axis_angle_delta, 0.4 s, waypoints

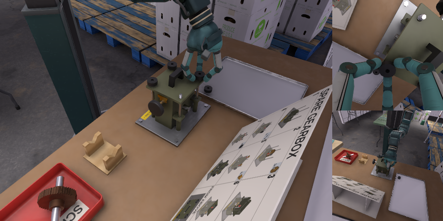R 331 -360 164, 0 -1 -100, -69 72 0, 29, tips 0 -23 152, 20 11 152, -20 12 153. Base. Camera 120 -893 571, 14 69 -70, 98 -19 1

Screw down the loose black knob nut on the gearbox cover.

position: 0.1 0.0 -0.1; rotation: 0.70 0.27 0.66 0.2; gripper: 4.7; thumb: 0.0 -0.8 0.0; index: 0.7 0.4 0.0; middle: -0.8 0.4 -0.1
base: 0.0 0.0 0.0
